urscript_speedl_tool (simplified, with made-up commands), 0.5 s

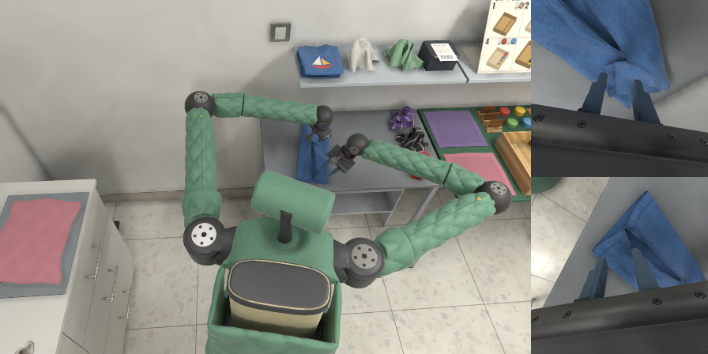R 311 1315 1057, -42 90 10, -70 -39 60, 35. L 282 1309 1252, 5 93 35, -62 -25 74, 34. Base. Camera 2120, 2 79 61, 100 -3 0

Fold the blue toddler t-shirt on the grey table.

right: speedl(in_tool([0.000, -0.015, -0.002, 0.13, -0.03, 0.58]), a=5)
right: rq_move(174)
left: speedl(in_tool([0.108, 0.011, -0.029, 0.26, 0.00, 0.47]), a=5)
left: rq_move(166)
set_base([0.000, 0.000, 0.000])
